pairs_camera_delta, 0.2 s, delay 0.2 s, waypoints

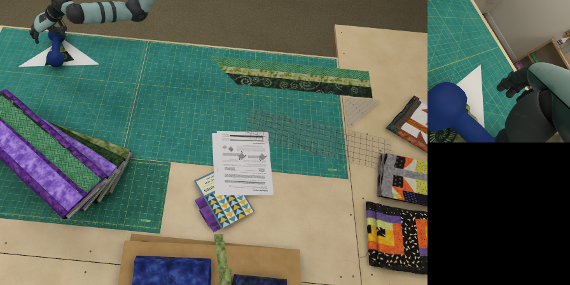R -717 -459 1548, -10 26 96, -97 17 -14, 96, tips 15 -11 123, 26 105 124, 5 106 125, -16 106 122, -39 100 104. Base. Camera 1296, 4 -47 -88

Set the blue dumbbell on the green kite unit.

position x=+2 y=+21 z=-67 rotation rx=-4.0 ry=-0.6 rz=-5.7 thumb thumb_x=+0 thumb_y=-1 thumb_z=+0 index index_x=+0 index_y=+0 index_z=+0 middle middle_x=+0 middle_y=+0 middle_z=+0 ring ring_x=+0 ring_y=+0 ring_z=+0 little little_x=+0 little_y=+3 little_z=-1 | base forward=+0 left=+0 turn_left=+0.0
